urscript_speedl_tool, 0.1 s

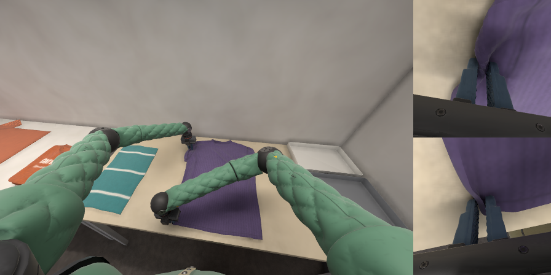R -181 809 259, 6 100 0, 99 -6 -13, 11. L -128 807 788, 10 99 -1, 98 -10 -14, 13. Base. Camera 823, 0 66 75, 100 0 0

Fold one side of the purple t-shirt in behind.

speedl(in_tool([0.002, 0.018, 0.004, 0.00, -0.02, 0.00]), a=5) # right
rq_move(236) # right
speedl(in_tool([0.000, 0.014, -0.003, 0.00, 0.00, 0.00]), a=5) # left
rq_move(236) # left
set_base([0.000, 0.000, 0.00])
